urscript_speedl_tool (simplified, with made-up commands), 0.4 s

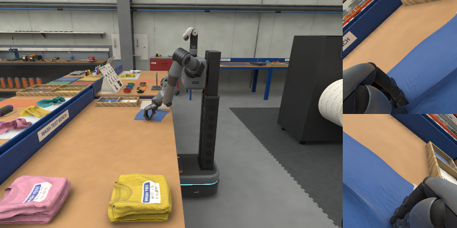R -129 589 1723, -4 100 0, -99 -4 13, 0, tips 16 44 124, 24 54 126, 6 50 125, -13 48 121. L -161 591 1503, -4 100 1, 99 4 -15, 0, tips 17 -45 120, 24 -58 124, 6 -55 123, -13 -54 121. Base. Camera 606, 0 35 94, 100 -1 0

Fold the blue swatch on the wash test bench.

right: speedl(in_tool([0.001, 0.003, -0.019, -0.03, 0.01, 0.00]), a=5)
right: rq_move(255)
right: set_thumb([0.014, 0.080, -0.045])
right: set_index([-0.003, -0.048, -0.022])
right: set_middle([0.000, -0.023, -0.014])
right: set_ring([0.000, 0.000, 0.000])
left: speedl(in_tool([-0.002, -0.002, -0.020, 0.01, 0.00, 0.01]), a=5)
left: rq_move(255)
left: set_thumb([0.000, 0.000, 0.000])
left: set_index([0.000, 0.000, 0.000])
left: set_middle([0.000, 0.000, 0.000])
left: set_ring([0.000, 0.000, 0.000])
set_base([0.000, 0.000, 0.000])
